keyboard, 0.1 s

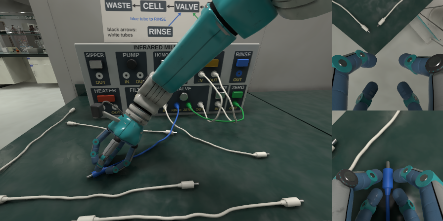R -147 253 235, -57 70 -42, -3 50 87, 22, tips 0 -18 123, 18 0 123, 0 18 123, -18 0 123. L -319 -54 137, 0 100 0, 100 0 8, 40, tips 0 27 123, 27 0 123, 0 -27 123, -27 0 123. Base. Head -5 26. Camera 279, 0 44 90, 100 0 0

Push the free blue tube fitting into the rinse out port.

R> f2
